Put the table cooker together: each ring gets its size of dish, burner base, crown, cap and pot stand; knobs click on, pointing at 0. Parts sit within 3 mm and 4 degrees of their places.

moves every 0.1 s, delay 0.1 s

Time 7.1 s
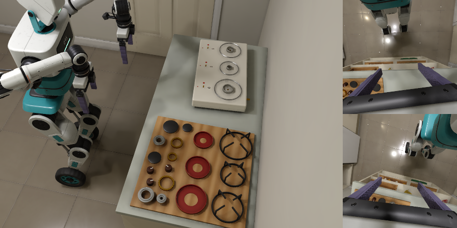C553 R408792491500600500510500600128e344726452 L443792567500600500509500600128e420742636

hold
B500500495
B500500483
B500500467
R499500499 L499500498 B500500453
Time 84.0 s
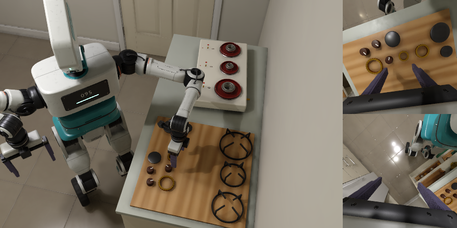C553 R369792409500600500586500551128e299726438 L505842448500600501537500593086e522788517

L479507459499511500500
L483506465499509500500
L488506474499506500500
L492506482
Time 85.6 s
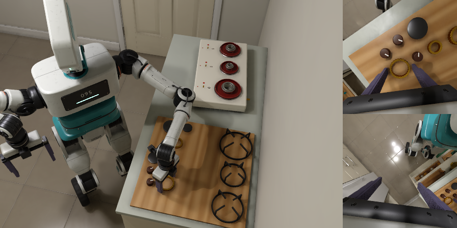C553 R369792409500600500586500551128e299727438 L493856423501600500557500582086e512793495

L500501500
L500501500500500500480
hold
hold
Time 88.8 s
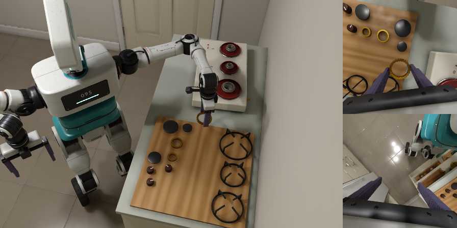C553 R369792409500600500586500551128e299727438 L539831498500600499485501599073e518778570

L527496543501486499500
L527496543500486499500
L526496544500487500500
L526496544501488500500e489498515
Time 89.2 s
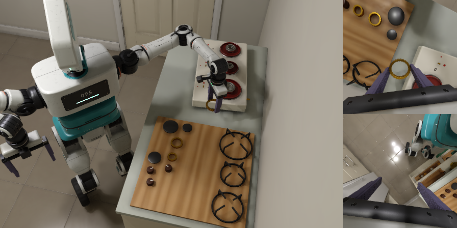C553 R369792409500600500586500551128e299727438 L550829518500600499464501593073e511774581

L527497544501488500500e491499511
L527498544500488500500e493500509
L526499543501489499500
L523501538501492499500
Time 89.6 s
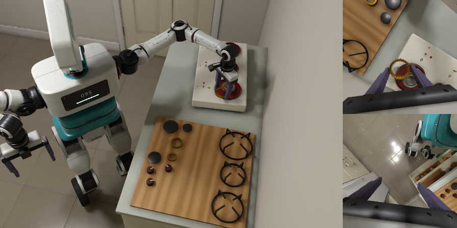C553 R369792409500600500586500551128e299727438 L561828535499600499449500586073e507773587

L519504532501494499500
L513508521
L507511511
L503508505500500500500
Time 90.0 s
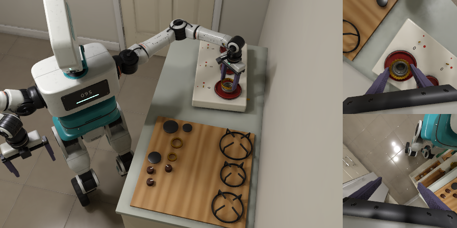C553 R369792409500600500586500551128e299726438 L571830551500600500440500580073e506772588

hold
L500500500
hold
hold
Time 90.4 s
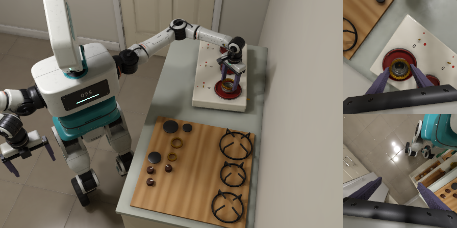C553 R369792409500600500586500551128e299726438 L572832552500600500440500580073e506772588

L500503499
L501505499
L501505499
L500505499
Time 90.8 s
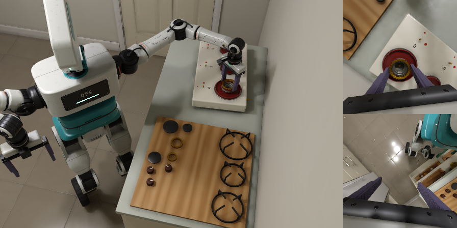C553 R369792409500600500586500551128e299726438 L572834552500600500440500580073e506772588

L500504499
L500503500
L500503500
hold
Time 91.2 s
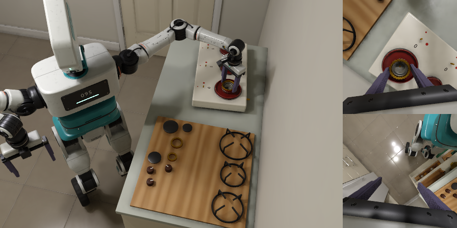C553 R369792409500600500586500551128e299726438 L572836552500600500440500580073e506772588

hold
L500501500500500500514
L500501500500500500513
hold
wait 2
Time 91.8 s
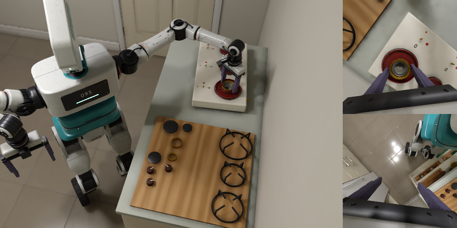C553 R369792409500600500586500551128e299726438 L572836552500600500440500580086e506772588

hold
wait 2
L500490500
L498481497
L490479489500501499500
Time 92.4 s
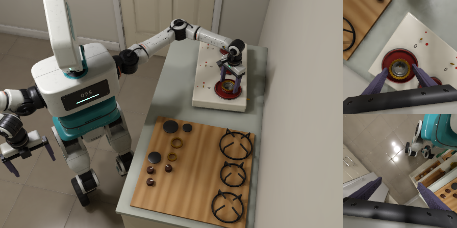C553 R369792409500600500586500551128e299726438 L572836552500600500440500580086e506772588

L482482479501502499500
L473490469502504498500
L468500463502506497486e498503503
L466505461502507497500
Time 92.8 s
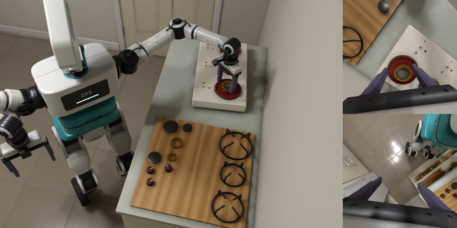C553 R369792409500600500586500551128e299726438 L564827543502600501442500582086e505771589

L465506460502508497500
L465507460502508497500
L465508460502508497500
L466509460502508496500
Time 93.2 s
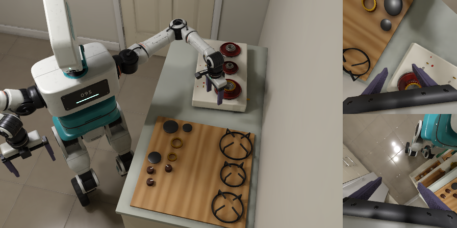C553 R369792409500600500586500551128e299726438 L551829528508600504451500587086e506772588

L466510461502509496500
L466512462502509496500
L467514461501508496500
L467515461501508496500
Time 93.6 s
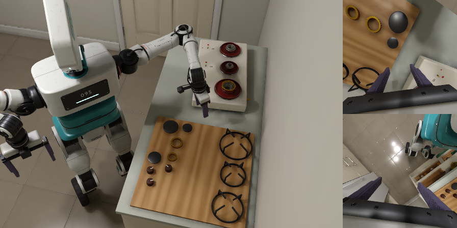C553 R369792409500600500586500551128e299726438 L534834509517598507464500593072e513775579

L466515462501508496500
L466515462501508496500
L467514463501507496500
L470513466500506497500
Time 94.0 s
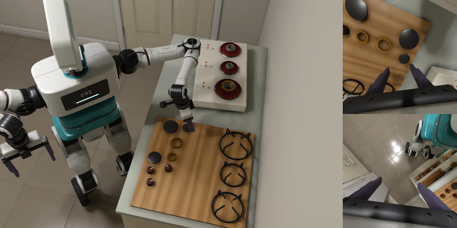C553 R369792409500600500586500551128e299726438 L521840494524597506474500597072e522781560

L475512471500504498500e506511459
L481509478500503499500
L487505484
L493503492
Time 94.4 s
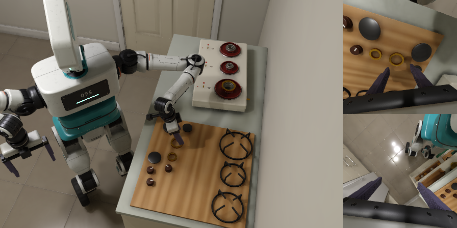C553 R369792409500600500586500551128e299726438 L508846479529596505482500598072e525787541

L498501498
hold
L500500500500500500500
hold
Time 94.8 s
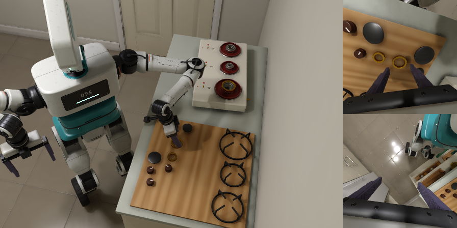C553 R369792409500600500586500551128e299726438 L506846477529596505483500598072e525788538

L500501500
L500507501
L501514501
L501516501
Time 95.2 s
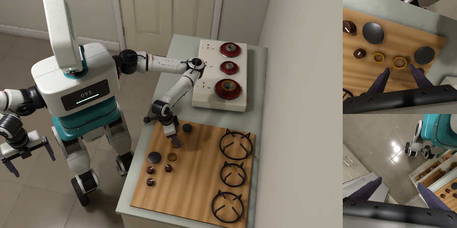C553 R369792409500600500586500551128e299726438 L506848477529596505483500598072e524789538

L500514500
L500511500
L500508500
L500505500
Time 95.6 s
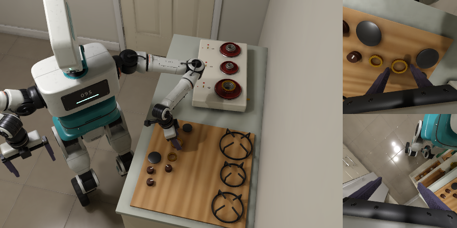C553 R369792409500600500586500551128e299726438 L506854477529596505482500598072e524791539

L500503500
hold
hold
L500500500500500500480
